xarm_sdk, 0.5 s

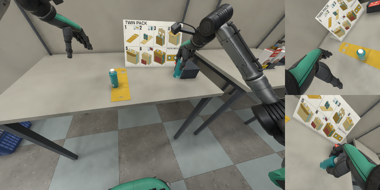R 591 -303 145, 1 -2 -100, 97 -25 1, 32, tips 15 20 124, 24 66 125, 6 68 126, -10 42 56, -22 41 51. L 678 161 193, -5 0 -100, -87 50 4, 96, tips 15 12 123, 21 -106 124, 4 -106 125, -13 -107 122, -28 -104 102. Base. Head -12 32. Camera 193 -18 375, 68 -17 -72, -19 -98 5
right.set_servo_cartesian([591.2, -303.1, 145.0, 179.4, 1.0, 75.6])
right.set_gripper_position(280)
right.move_thumb(15.5, 20.1, 124.4)
right.move_index(24.3, 65.7, 125.0)
right.move_middle(6.0, 67.6, 125.8)
right.move_ring(-9.9, 42.3, 56.0)
right.move_little(-21.7, 41.5, 50.8)
left.set_servo_cartesian([678.3, 161.2, 193.3, 177.5, -1.5, -119.8])
left.set_gripper_position(850)
left.move_thumb(15.1, 12.0, 123.1)
left.move_index(21.1, -105.7, 124.2)
left.move_middle(4.0, -106.2, 125.3)
left.move_ring(-12.5, -106.9, 121.5)
left.move_little(-28.1, -104.4, 102.2)
base.move(0.0, 0.0, 0.0)
head.move(-11.5, 32.0)

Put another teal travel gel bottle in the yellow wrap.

right.set_servo_cartesian([615.5, -178.8, 134.4, 179.0, 1.2, 86.9])
right.set_gripper_position(150)
right.move_thumb(17.1, 48.2, 116.4)
right.move_index(22.3, 54.6, 121.8)
right.move_middle(5.6, 52.6, 119.8)
right.move_ring(-10.1, 41.8, 56.4)
right.move_little(-21.4, 41.5, 50.8)
left.set_servo_cartesian([678.3, 161.5, 193.3, 177.5, -1.5, -119.8])
